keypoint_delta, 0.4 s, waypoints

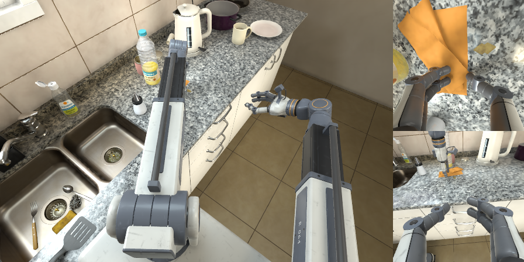R 220 617 570, -71 42 57, 63 1 78, 30, tips 0 -24 146, 12 23 147, -12 23 147. L -102 714 731, -13 99 10, 80 17 -58, 27, tips 0 22 145, 12 -22 147, -12 -22 147. Camera 1635, 0 82 57, 100 0 0

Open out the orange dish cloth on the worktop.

R500500501503501502497501495t500500500i500500501m500500501 L500499501503501496495500502t500501501i500499500m500500500
